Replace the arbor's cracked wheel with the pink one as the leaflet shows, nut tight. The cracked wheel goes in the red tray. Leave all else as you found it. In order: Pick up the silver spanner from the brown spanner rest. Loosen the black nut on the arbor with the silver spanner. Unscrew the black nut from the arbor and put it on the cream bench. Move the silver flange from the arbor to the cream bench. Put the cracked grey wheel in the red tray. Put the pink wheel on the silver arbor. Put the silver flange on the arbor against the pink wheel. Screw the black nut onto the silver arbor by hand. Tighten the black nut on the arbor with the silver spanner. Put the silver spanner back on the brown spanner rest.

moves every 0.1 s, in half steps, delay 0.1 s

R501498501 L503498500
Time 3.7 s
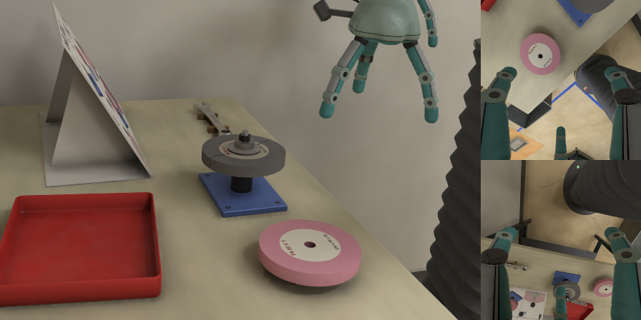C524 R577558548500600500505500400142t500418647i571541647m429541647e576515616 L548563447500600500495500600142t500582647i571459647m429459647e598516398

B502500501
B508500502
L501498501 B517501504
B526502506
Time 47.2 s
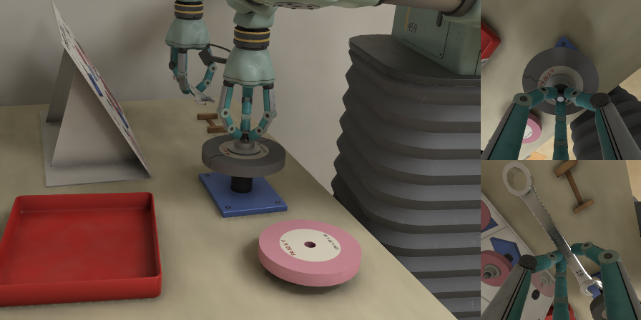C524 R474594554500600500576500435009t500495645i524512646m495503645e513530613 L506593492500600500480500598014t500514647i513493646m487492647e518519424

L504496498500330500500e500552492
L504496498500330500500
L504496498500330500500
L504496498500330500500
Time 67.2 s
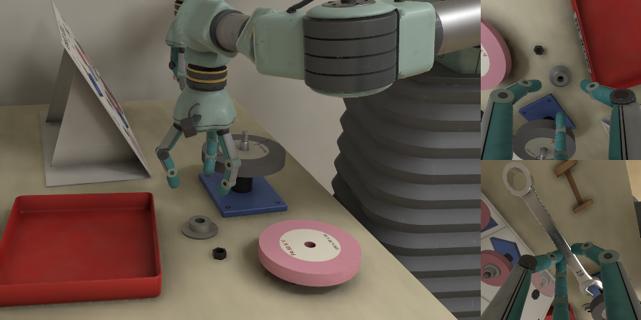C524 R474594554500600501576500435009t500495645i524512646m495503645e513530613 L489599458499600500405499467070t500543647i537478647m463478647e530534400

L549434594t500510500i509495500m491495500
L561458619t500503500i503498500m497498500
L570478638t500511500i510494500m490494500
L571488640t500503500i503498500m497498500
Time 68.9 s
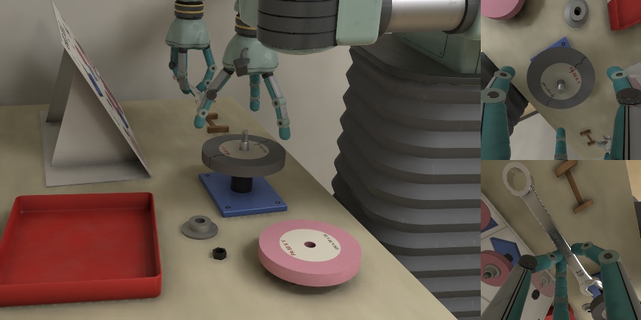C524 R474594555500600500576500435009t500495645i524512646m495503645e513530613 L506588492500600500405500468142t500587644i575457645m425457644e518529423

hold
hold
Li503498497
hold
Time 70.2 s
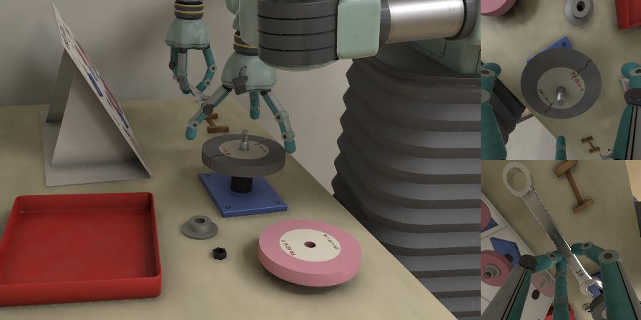C524 R474594554500600500576500435009t500495645i524512646m495503645e513530613 L506597492500600500406500467142t500598636i584452637m416452637e519534423

L503538500t500495503i494503504m507504504
Lt500498501i499501501m501501501
Lt500497501i496503502m505503503
Lt500491504i488507506m512507506
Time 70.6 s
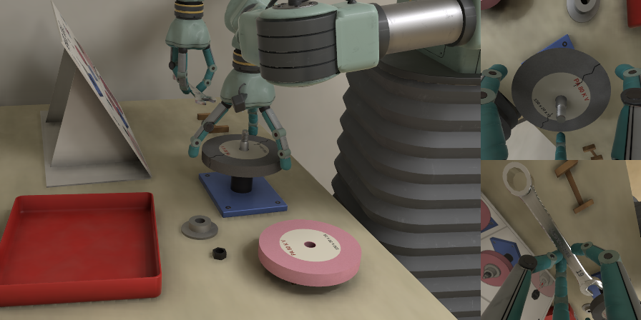C524 R474594554500600500576500435009t500495645i524512646m495503645e513530613 L506603492500600500406500467142t500593640i579454640m421455641e519539423

L503498497t500498502i498501502m502501502
Lm500500501
Lt500501501i498501503m503502502
Lt500497502i499501502m502501502
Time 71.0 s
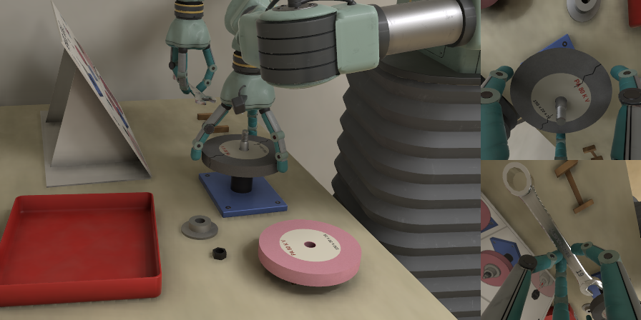C524 R474594555500600500576500435009t500495645i524512646m495503645e513530613 L506604492500600500406500467142t500589642i575457643m425457644e519539423

Lt500494503i497502502
Lt500493504i495503502m505503502
Li494503501m504502501
Li497502501m501500500
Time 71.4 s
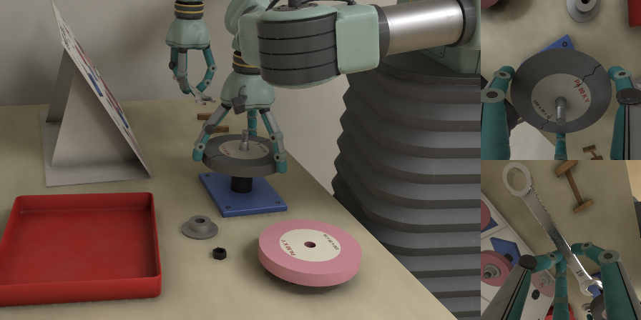C524 R474594554500600500576500435009t500495645i524512646m495503645e513530613 L506604492500600500406500467142t500584645i573459646m428458646e519539423

Lt500499500i497501502m504502502
Lt500489503i483509505m518511505
Lt500478505i468518506m533520506
Lt500471506i460523504m541524505
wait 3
L501480499
L501462499
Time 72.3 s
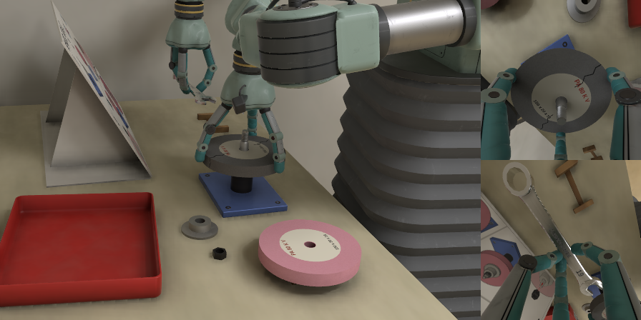C524 R474594554500600500576500435009t500495645i524512646m495503645e513530613 L506604492500600500406500467142t500581647i568461647m431460646e519539423

L501440499
L503424500
L503416500
L500414494m539525504
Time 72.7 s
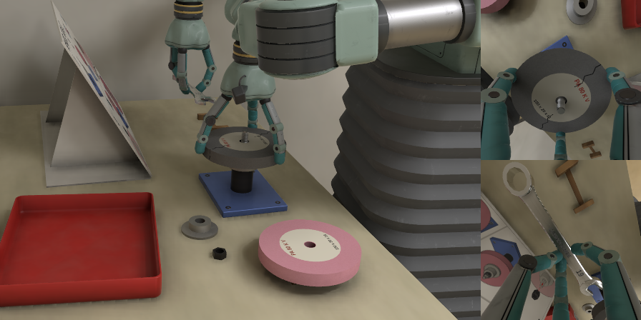C524 R474594554500600500576500435009t500495645i524512646m495503645e513530613 L506598492500600500406500467142t500581647i568461647m432460647e519535423

L480420475
L455432452
L428454425
L410476406
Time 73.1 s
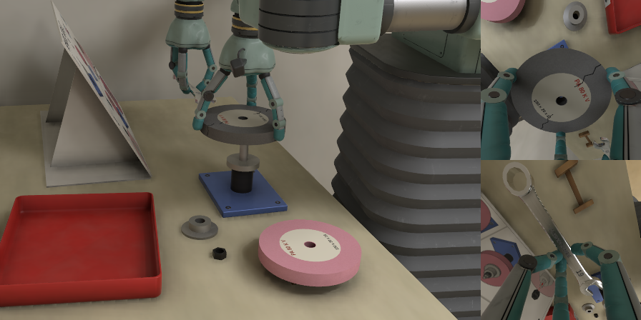C524 R474594555500600500576500435009t500495645i524512646m495503645e513530613 L502586488500600500406500467142t500581647i568462647m431460647e520526419

L400494396500502500500
L396508392
L397518393500506500500
L399528395501508501500
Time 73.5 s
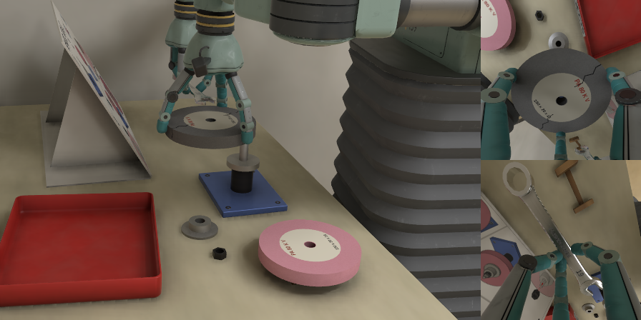C524 R474594554500600501576500435009t500495645i524512646m495503645e513530613 L489586475501600500405501467142t500581647i568462647m431460647e522524413

L399536395500510503500
L400544396500510503500
L401550398499512501500
L403554399499512501500
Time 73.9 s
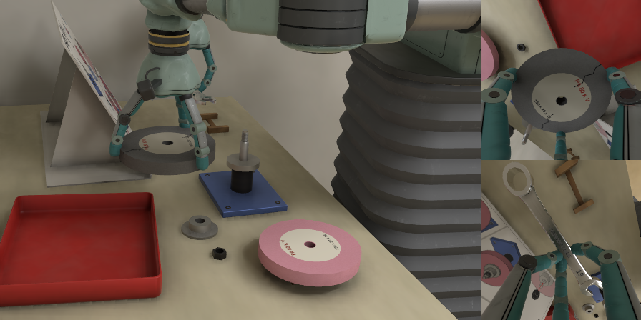C524 R474594554500600501576500435009t500495645i524512646m495503645e513530613 L471592458501600500404501472142t500581647i567462647m431460647e523527411

L406556402499512501500i463521504m539526504
L409552404500512503500
L423544418500512503500
L441532438
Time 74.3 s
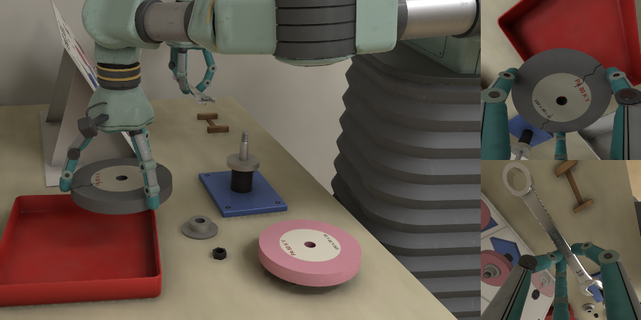C524 R474594554500600501576500435009t500495645i524512646m495503645e513530613 L458601445501600500403501478142t500581647i567462647m431461647e522531415

L465518461
hold
hold
hold
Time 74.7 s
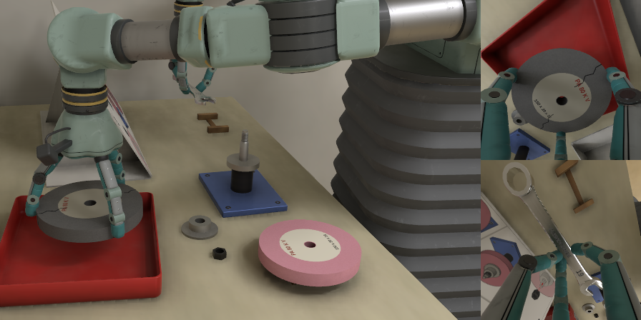C524 R474594554500600501576500435009t500495645i524512646m495503645e513530613 L450606437501600500402501481142t500581647i567462647m431461647e519534422

hold
Lt499471505i464520504m539527504
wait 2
L508490500
L510490501
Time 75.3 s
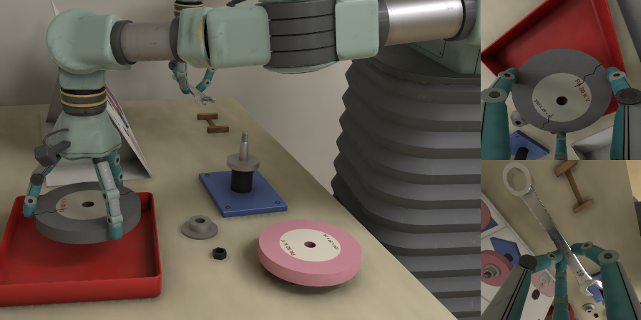C524 R474594554500600501576500435009t500495645i524512646m495503645e513530613 L450606437500600500402500481142t500581646i567462647m431461647e519535423

hold
hold
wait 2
L507508498
L506524497500502500500
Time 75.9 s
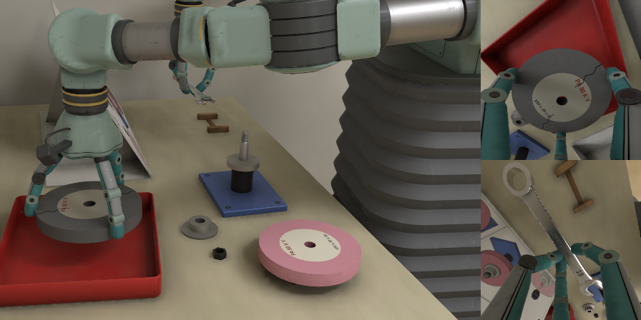C524 R474594554500600501576500435009t500495645i524512646m495503645e513530613 L450606437500600500402500481142t500581646i567462647m431461647e519534422

L507542496
L507552498t499471506m538528504
L507550498t499471506
L507544498t499471506i465519504
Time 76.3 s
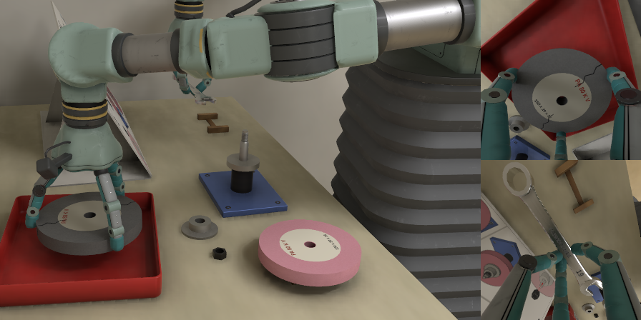C524 R474594554500600501576500435009t500495645i524512646m495503645e513530613 L450613437501600500402501482142t500581646i567462647m431461647e519539424

L506530500t499471506m539527504
L506526500t499478505i474515504m529520505
L507514501t500493502i491505502m510507503
Lt500501500i501500500m499500500
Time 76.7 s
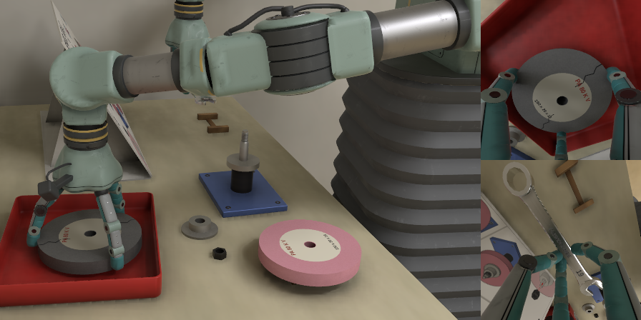C524 R474594554500600501576500435009t500495645i524512646m495503645e513530613 L450619437501600500402501482142t500582646i567462648m430461646e519542426

Lt500502499i502499500m498499500
Lt500503499i502498500m498499500
Lt500503498i503498499m497498499
Lt500508496i507495496m494495496
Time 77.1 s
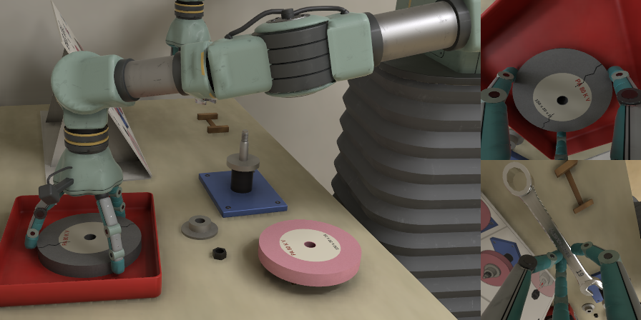C524 R474594555500600500576500435009t500495645i524512646m495503645e513530613 L450620437500600500402500482142t500585645i570461647m427460646e519543427

Lt500505497i507496495m495496496
Lt500502498i506496496
L507498498t500499500
hold
